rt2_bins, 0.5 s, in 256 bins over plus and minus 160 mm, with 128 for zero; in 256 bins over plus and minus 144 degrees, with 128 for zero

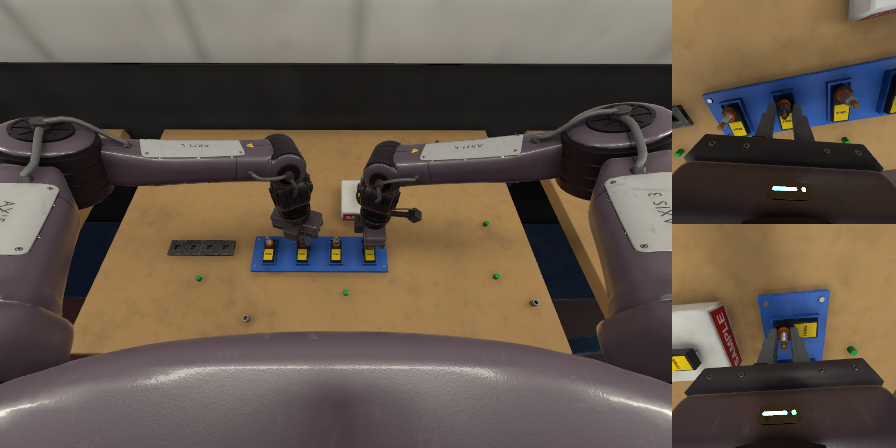R 449 -88 48, 0 0 -100, -100 -1 0, 17. L 450 90 62, 0 0 -100, -28 -96 0, 23. Base. Head 0 60. Camera 124 0 701, 50 0 -86, 0 -100 0

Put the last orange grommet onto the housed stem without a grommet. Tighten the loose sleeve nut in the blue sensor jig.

0 128 128 129 128 128 128 187 128 128 128 128 128 181 201 128 128 128 128 128
